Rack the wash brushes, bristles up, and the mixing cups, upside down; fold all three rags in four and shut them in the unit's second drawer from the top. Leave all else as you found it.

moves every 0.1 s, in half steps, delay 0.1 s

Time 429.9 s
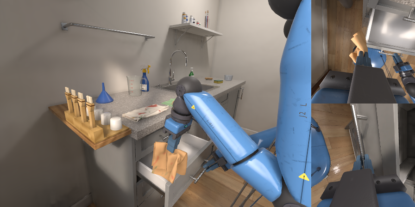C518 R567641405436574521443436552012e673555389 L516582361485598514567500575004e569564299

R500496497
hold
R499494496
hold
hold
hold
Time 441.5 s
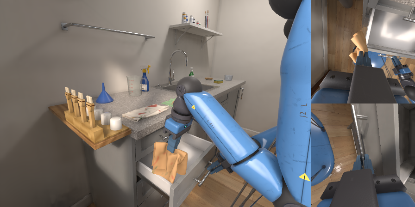C518 R572641401437575520442438553012e675554395 L516582361485598514567500575004e569564299

R496496496497502503500
hold
R494496494
hold
hold
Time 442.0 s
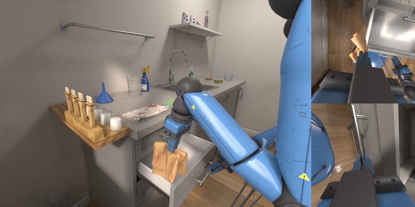C518 R572641401437575520442438553012e676554395 L516582361485598514567500575004e569564299

hold
R494496494
hold
hold
hold
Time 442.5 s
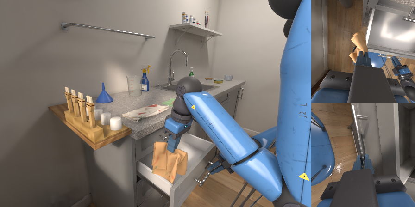C518 R572641401438575520442438553012e676554396 L516582361485598514567500575004e569564299

hold
hold
R493496493
hold
R493496496
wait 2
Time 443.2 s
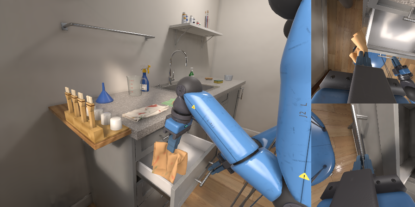C518 R572641400438576520442438553012e676553397 L516582361485598514567500575004e569564299

hold
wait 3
R493498496
R493498496497502503500
hold
R492498494
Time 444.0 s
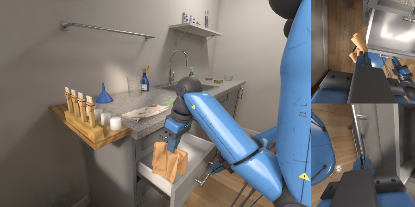C518 R573641400438576520442438553012e676553396 L516582361485598514567500575004e569564299

hold
hold
R492496494
hold
R492496494
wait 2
R492498494
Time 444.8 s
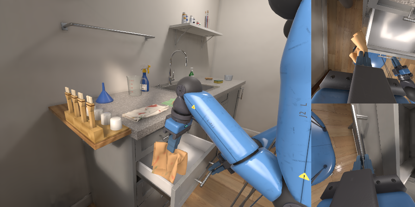C518 R573641400438576520442438553012e676553397 L516582361485598514567500575004e569564299

hold
hold
R492498494
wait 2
R493496493
hold
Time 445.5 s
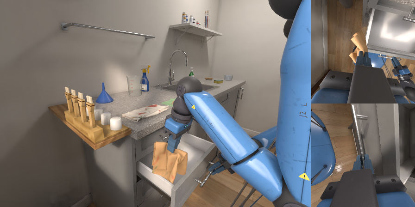C518 R573641400438576520442438553012e676553397 L516582361485598514567500575004e569564299

hold
hold
R492496494
hold
hold
R493496493
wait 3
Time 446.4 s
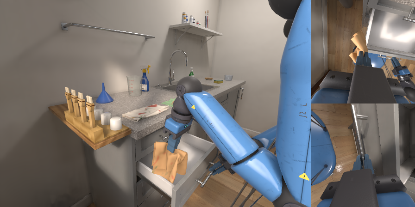C518 R573641399438576520442438553012e676553399 L516582361485598514567500575004e569564299

R492498494
hold
hold
R493498493
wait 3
R492498494494502503500
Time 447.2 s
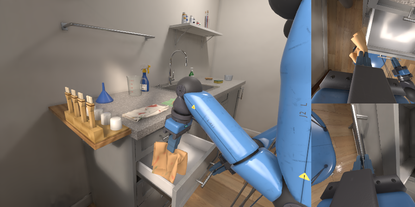C518 R574641399438576520442438553012e676553399 L516582361485598514567500575004e569564299

hold
hold
hold
hold
R493498493
hold
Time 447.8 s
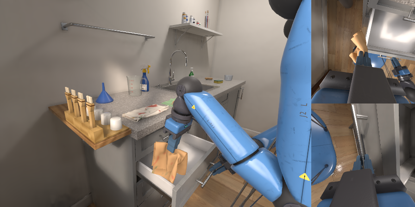C518 R574641399438576520442439554012e676553399 L516582361485598514567500575004e569564299

hold
hold
R493498493
hold
hold
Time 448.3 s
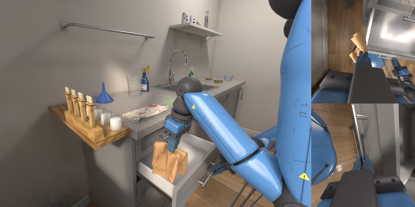C518 R574641399438576519442439554012e676553399 L516582361485598514567500575004e569564299

hold
hold
hold
R493498493
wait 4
R493498493
hold
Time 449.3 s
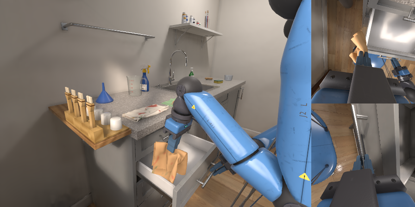C518 R574641399438576519442439554012e676553400 L516582361485598514567500575004e569564299

R492498491
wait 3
R490498493
hold
R490498493
hold
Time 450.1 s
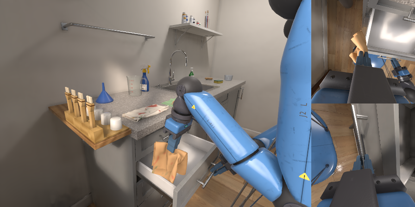C518 R575641398438576519442439554012e676553401 L516582361485598514567500575004e569564299

R490498493
hold
R490498493
hold
R490498493
hold
hold
R490498493
R492498491
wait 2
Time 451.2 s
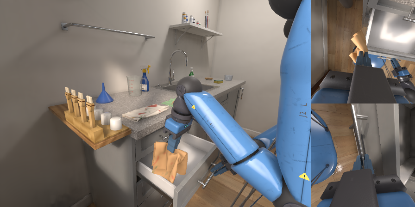C518 R575641398438576519442439554012e676553402 L516582361485598514567500575004e569564299

hold
R490498493
hold
hold
R490498493
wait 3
R490498493
hold
R492498491
hold
hold
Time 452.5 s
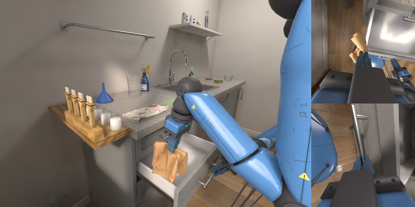C518 R575641398438576519442439554012e676553403 L516582361485598514567500575004e569564299

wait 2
R490498493
hold
R490498493494502503500
hold
R492498491
hold
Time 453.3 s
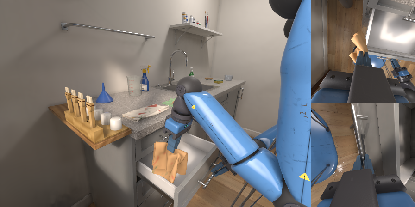C518 R575641398439577519441440554012e676553402 L516582361485598514567500575004e569564299

hold
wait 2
R492498491
hold
R492498491
hold
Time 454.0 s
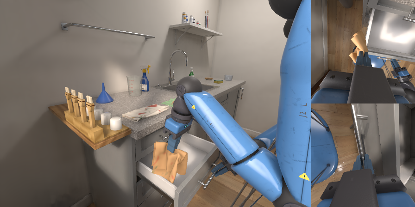C518 R576641397439577519441440554012e676552403 L516582361485598514567500575004e569564299

hold
R492498491
hold
hold
hold
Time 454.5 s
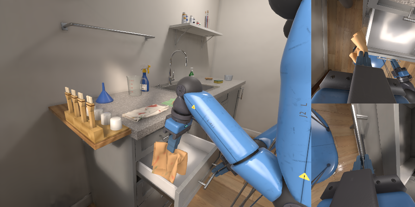C518 R576641397439577519441440554012e676552404 L516582361485598514567500575004e569564299

hold
R492498491
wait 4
R490498490
hold
hold
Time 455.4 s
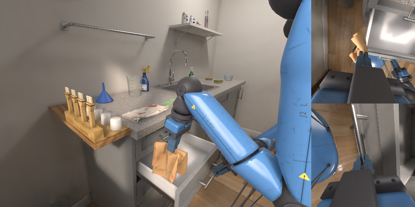C518 R576641397439577519441440554012e676552405 L516582361485598514567500575004e569564299

hold
R489500491
hold
R490500490
hold
hold
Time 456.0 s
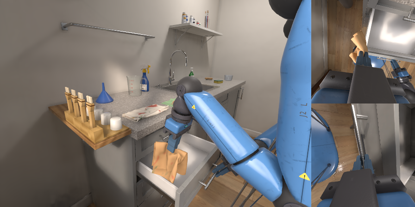C518 R577641397439577519441440554012e676552406 L516582361485598514567500575004e569564299

hold
R490500490
hold
hold
R489500491494502503500
hold
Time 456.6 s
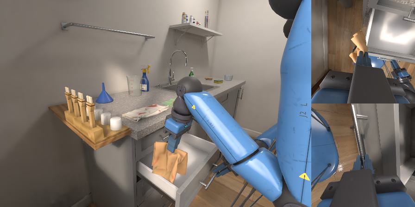C518 R577641396439577519441440554012e676552406 L516582361485598514567500575004e569564299

hold
hold
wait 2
R490500490
hold
hold
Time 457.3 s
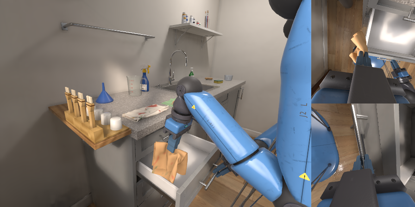C518 R577641396439577519441440554012e676552406 L516582361485598514567500575004e569564299

hold
hold
hold
R490500490
hold
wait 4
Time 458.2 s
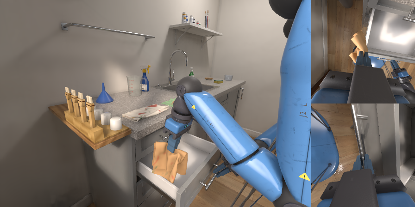C518 R577641396439577519441440554012e676552407 L516582361485598514567500575004e569564299

hold
hold
hold
R490500490
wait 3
R490500490
hold
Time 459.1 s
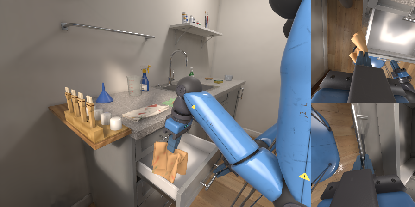C518 R578641396439577519441440554012e676552408 L516582361485598514567500575004e569564299

hold
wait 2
R489498491
R490498490
hold
hold
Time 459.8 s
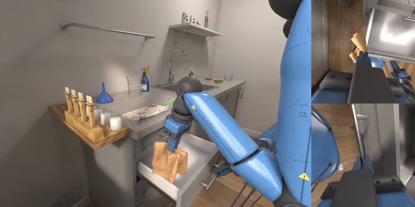C518 R578641395439577519441440554012e675552409 L516582361485598514567500575004e569564299

R489498488
hold
hold
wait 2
R488498490494502503500
hold
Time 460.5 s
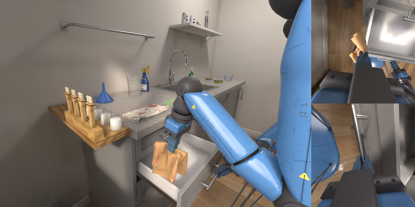C518 R578642395439577519441440554012e675552409 L516582361485598514567500575004e569564299

R489498488
hold
hold
hold
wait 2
R489498488
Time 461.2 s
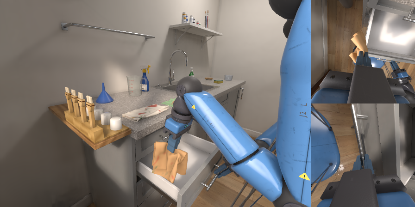C518 R578642395440577519441441555012e675552409 L516582361485598514567500575004e569564299

hold
hold
hold
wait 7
R489498488
hold
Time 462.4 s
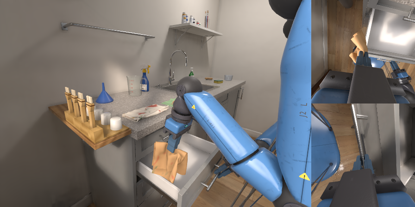C518 R578642395440578519441441555012e675552410 L516582361485598514567500575004e569564299

hold
hold
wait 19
R490498490
hold
hold
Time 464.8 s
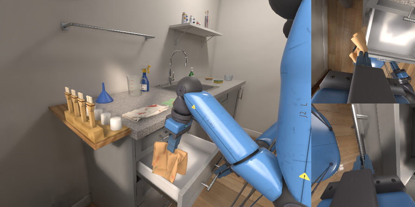C518 R579642395440577519441441555012e675552411 L516582361485598514567500575004e569564299

hold
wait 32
R490498490
hold
hold
hold
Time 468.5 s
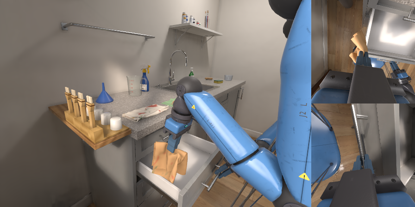C518 R579642394440578519441441555012e675552411 L516582361485598514567500575004e569564299

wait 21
R499500499500500500500
hold
hold
hold
R500500500
hold
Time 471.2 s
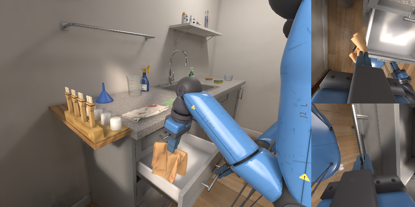C518 R579642394440578518441441554012e675551411 L516582361485598514567500575004e569564298

hold
hold
hold
hold
hold
